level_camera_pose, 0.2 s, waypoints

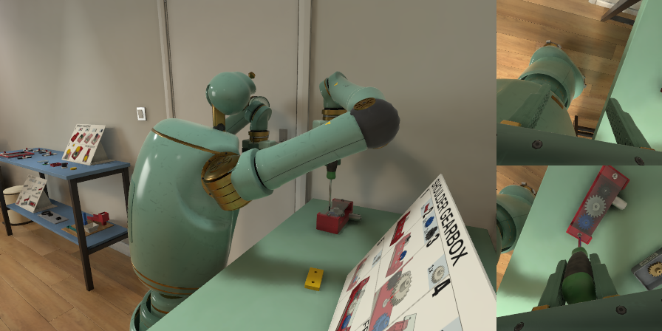R 245 174 805, -1 100 2, 99 0 16, 29. L 33 245 941, 0 100 0, 83 0 -56, 75. Base. Camera 399, 0 22 98, 100 2 0
R561543451499600502599500516029 L508561485500600500583500444075 B500500500

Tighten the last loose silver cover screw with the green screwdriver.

R561543451499600502578499562020
